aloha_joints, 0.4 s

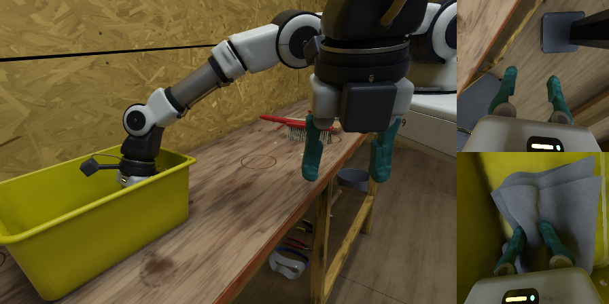R joints -1 81 -10 39 33 46 121, 679 -155 31, 29 24 -93, 64 -77 1, 22. L joints 34 14 48 123 0 48 -95, 378 86 211, -5 -17 -98, -95 30 0, 50. Torso joints 778. Camera 518 316 331, -9 -93 -37, -99 13 -7
[0.602, 0.240, 0.840, 2.151, -0.001, 0.843, -1.655, 0.69, -0.022, 1.414, -0.169, 0.684, 0.567, 0.805, 2.119, 0.31, 0.778]

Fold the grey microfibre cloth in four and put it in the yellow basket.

[0.602, 0.240, 0.840, 2.151, -0.001, 0.844, -1.655, 0.69, -0.019, 1.433, -0.172, 0.654, 0.565, 0.817, 2.125, 0.78, 0.778]
